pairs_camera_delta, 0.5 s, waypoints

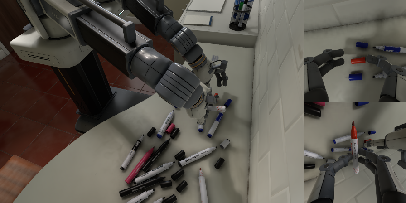R 163 19 540, 48 20 86, 13 -98 16, 11, tips 0 -14 145, 12 14 146, -12 14 146. L 254 -34 662, 65 62 44, -46 78 -43, 48, tips 0 33 130, 12 -32 130, -12 -32 130. Camera 536, -10 -65 -75

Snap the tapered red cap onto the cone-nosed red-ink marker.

R: position x=+0 y=+0 z=+0 grip=-11 thumb thumb_x=+0 thumb_y=+10 thumb_z=-4 index index_x=+0 index_y=-8 index_z=-3 middle middle_x=+0 middle_y=-8 middle_z=-3 | L: position x=-4 y=+10 z=+4 rotation rx=+0.3 ry=+0.6 rz=+0.1 thumb thumb_x=+0 thumb_y=+0 thumb_z=+0 index index_x=+0 index_y=+0 index_z=+0 middle middle_x=+0 middle_y=+0 middle_z=+0
